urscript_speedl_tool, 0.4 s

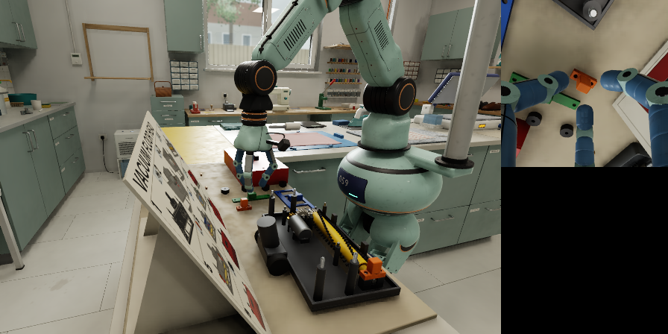R 11 257 617, 0 100 -1, -95 0 -30, 35, tips 0 -25 146, 22 13 146, -22 13 147. Base. Camera 353, 1 33 94, 100 -2 0

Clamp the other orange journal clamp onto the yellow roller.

speedl(in_tool([-0.054, 0.021, 0.042, 0.02, -0.01, -0.03]), a=5)
rq_move(194)
set_thumb([0.000, 0.000, 0.000])
set_index([0.000, 0.000, 0.000])
set_middle([0.000, 0.000, 0.000])
set_base([0.000, 0.000, 0.000])
